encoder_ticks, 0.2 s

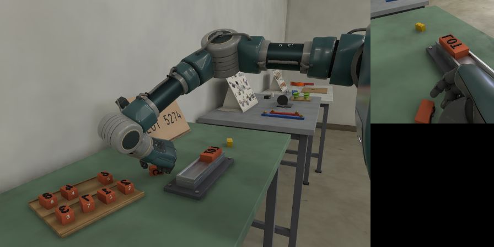R joints 96 1 -123 76 88 -110 -144, 558 -69 937, 49 -42 -76, -66 -75 -1, 29, tips 15 17 124, 15 77 125, 6 44 75, -10 40 66, -22 39 60. Torso joints 706. Camera 156 481 1227, 47 -84 -25, -87 -48 -1
3144,2060,649,2913,3052,802,407,29,15,17,124,15,77,125,6,44,75,-10,40,66,-22,39,60,706

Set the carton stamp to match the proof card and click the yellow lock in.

3124,2057,642,2901,3040,813,409,30,15,16,124,15,78,125,6,44,75,-10,40,66,-21,39,60,706
